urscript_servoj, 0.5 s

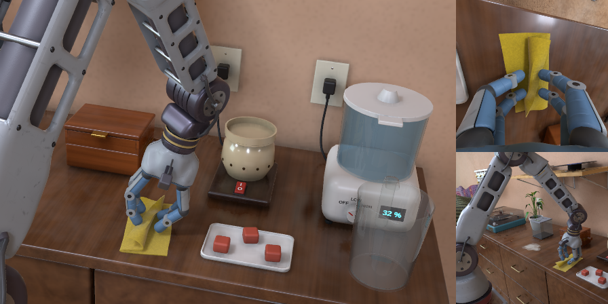R joints 17 31 113 21 44 -131, 774 -81 24, -3 27 -96, -13 95 27, 21, tips 18 -19 146, 18 18 146, -18 19 146, -18 -18 146. Torso joints 365. Camera -133 -326 650, 88 12 -46, 17 -98 8
servoj([0.2985, 0.5418, 1.9755, 0.3684, 0.7683, -2.2837])
rq_move(213)
set_thumb([0.018, -0.019, 0.146])
set_index([0.018, 0.018, 0.146])
set_middle([-0.018, 0.019, 0.146])
set_ring([-0.018, -0.018, 0.146])
set_torso([0.365])

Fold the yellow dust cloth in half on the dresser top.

servoj([0.2529, 0.5074, 2.0025, 0.1396, 0.6624, -2.0567])
rq_move(207)
set_index([0.018, 0.020, 0.146])
set_middle([-0.018, 0.020, 0.146])
set_ring([-0.018, -0.020, 0.146])
